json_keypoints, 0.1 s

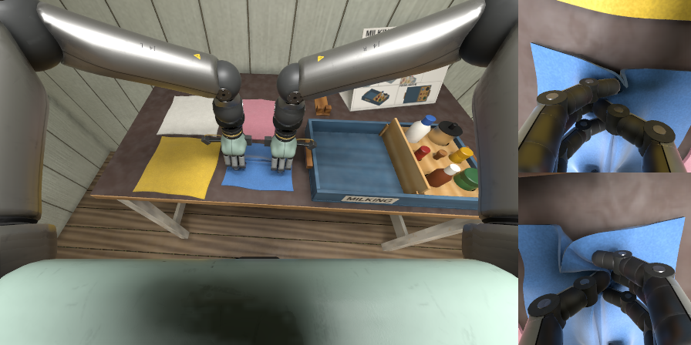R 485 -73 835, -2 0 -100, -100 6 2, 1, tips 0 -4 141, 23 -2 141, 0 14 147, -23 4 144. L 495 75 835, -2 0 -100, 100 -6 -1, 0, tips 0 -3 139, 23 5 140, 0 -12 147, -23 -1 143. Base. Head 0 58. Camera 124 0 1366, 53 0 -85, 0 -100 0
{"right": {"points": [487.5, -73.5, 954.7, 495.6, -73.7, 834.5, 475.1, -72.5, 834.9], "thumb": [0.0, -3.9, 140.6], "index": [23.0, -2.4, 141.1], "middle": [0.0, 14.3, 146.8], "ring": [-23.0, 3.8, 143.7]}, "left": {"points": [497.2, 75.3, 954.8, 505.4, 74.6, 834.7, 485.4, 75.9, 835.0], "thumb": [0.0, -2.6, 138.5], "index": [23.0, 4.7, 140.1], "middle": [0.0, -12.4, 147.0], "ring": [-23.0, -0.8, 142.7]}, "base": [0.0, 0.0, 0.000], "head": [-0.001, 1.014]}

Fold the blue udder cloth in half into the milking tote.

{"right": {"points": [487.5, -73.3, 965.9, 495.3, -73.7, 845.8, 475.4, -72.6, 846.1], "thumb": [0.0, 15.4, 128.3], "index": [23.0, -5.7, 139.3], "middle": [0.0, -6.1, 138.4], "ring": [-23.0, -5.2, 139.0]}, "left": {"points": [497.0, 76.1, 966.0, 505.4, 75.6, 845.9, 485.5, 76.8, 846.2], "thumb": [0.0, -17.7, 128.0], "index": [23.0, 6.7, 139.1], "middle": [0.0, 7.6, 138.6], "ring": [-23.0, 6.4, 138.9]}, "base": [0.0, 0.1, 0.000]}
